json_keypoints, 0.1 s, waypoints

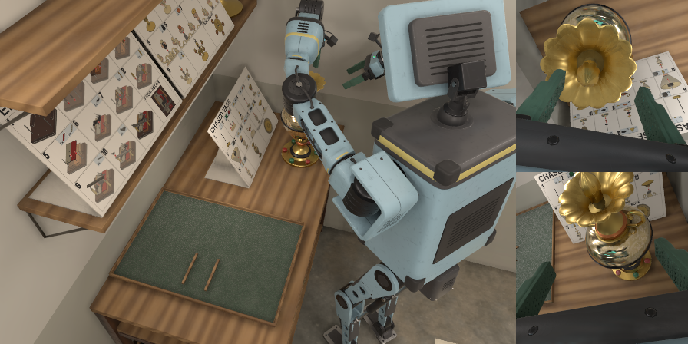R 459 -74 409, 50 61 -61, 67 -72 -17, 110. L 546 45 437, -1 -1 -100, -19 98 0, 77. Base. Camera -439 818 1274, 58 -34 -74, -51 -86 -1
{"right": {"points": [398.4, -147.6, 482.3, 415.1, -27.7, 419.5, 502.2, -121.2, 397.8]}, "left": {"points": [547.4, 45.6, 557.0, 536.9, 92.5, 436.8, 555.3, -2.8, 437.2]}, "base": [0.0, 0.0, 0.000]}

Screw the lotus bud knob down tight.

{"right": {"points": [397.7, -147.7, 481.2, 415.0, -27.4, 419.3, 502.2, -120.8, 397.7]}, "left": {"points": [525.3, 78.8, 558.2, 500.4, 124.3, 438.1, 540.5, 27.8, 438.6]}, "base": [0.0, -0.1, -0.001]}
